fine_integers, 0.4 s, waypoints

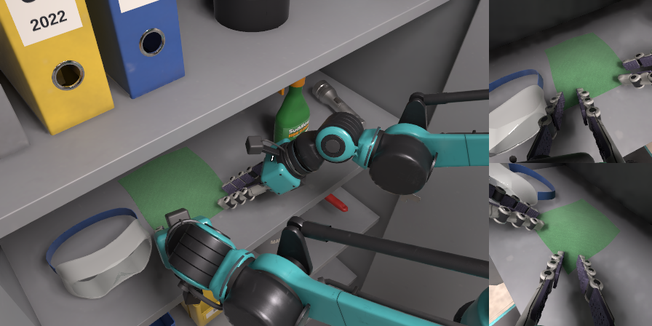R 525 89 1129, 55 45 -71, 64 -77 0, 27. L 525 221 1129, 69 -18 -70, -24 -97 1, 26. Camera 99 406 1773, 53 -44 -72, -64 -77 0
52548,8905,112860,-25227,-9126,-10490,2710,52548,22096,112868,27902,-3349,11607,2633

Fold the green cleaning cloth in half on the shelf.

52877,9485,112507,-25221,-9089,-10401,356,52451,21220,112561,27905,-3348,11592,419
